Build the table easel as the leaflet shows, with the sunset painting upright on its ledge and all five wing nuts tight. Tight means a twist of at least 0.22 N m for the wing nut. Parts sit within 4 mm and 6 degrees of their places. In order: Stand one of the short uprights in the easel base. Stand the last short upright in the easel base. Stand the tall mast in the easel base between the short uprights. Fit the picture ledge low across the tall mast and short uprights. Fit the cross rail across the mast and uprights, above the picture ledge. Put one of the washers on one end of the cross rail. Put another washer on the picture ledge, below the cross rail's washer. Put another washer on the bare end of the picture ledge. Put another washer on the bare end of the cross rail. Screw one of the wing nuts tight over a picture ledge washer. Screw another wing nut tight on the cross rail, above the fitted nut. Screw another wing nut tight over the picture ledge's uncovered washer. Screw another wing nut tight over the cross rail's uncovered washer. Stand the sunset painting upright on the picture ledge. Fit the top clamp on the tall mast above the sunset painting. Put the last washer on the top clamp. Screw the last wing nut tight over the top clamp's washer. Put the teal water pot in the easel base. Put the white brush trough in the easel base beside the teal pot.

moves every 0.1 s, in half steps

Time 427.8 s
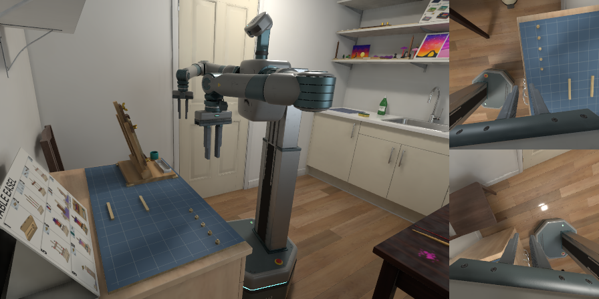C518 R438580652500600500600500504030e466500731 L493580472501600500415500447030e561511421

L502498501
hold
hold
hold
hold
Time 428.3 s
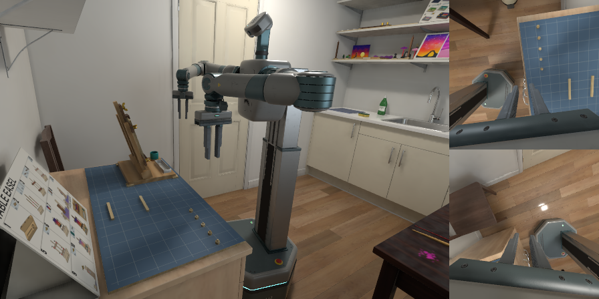C518 R438580652500600500600500504030e466500731 L493580472501600500415500447030e561511421

done
